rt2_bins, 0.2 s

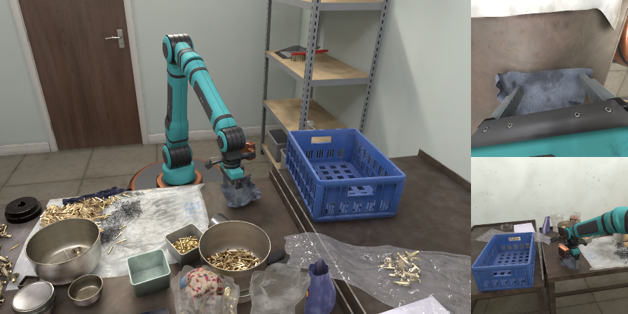R 673 182 773, 0 0 -100, -98 -22 0, 110. Camera 1737 -24 1511, -86 18 -47, 20 98 1

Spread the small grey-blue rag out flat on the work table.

0 128 128 128 128 128 128 0
